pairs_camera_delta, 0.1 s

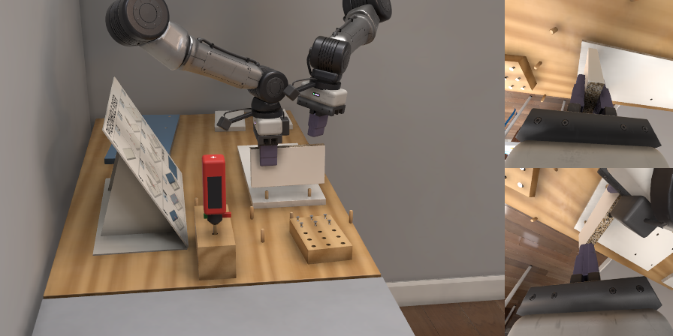R 144 -85 1680, -15 93 35, -77 -33 55, 0. L 35 -22 1694, 2 94 35, -12 -35 93, 16. Base. Camera 1477, -1 -93 -36

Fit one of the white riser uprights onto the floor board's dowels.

R: position x=+1 y=+1 z=-1 rotation rx=-0.5 ry=+0.2 rz=-0.6 grip=+1 | L: position x=+0 y=+1 z=-2 rotation rx=+0.3 ry=+0.7 rz=+0.3 grip=-16 | base forward=+0 left=+0 turn_left=+0.0
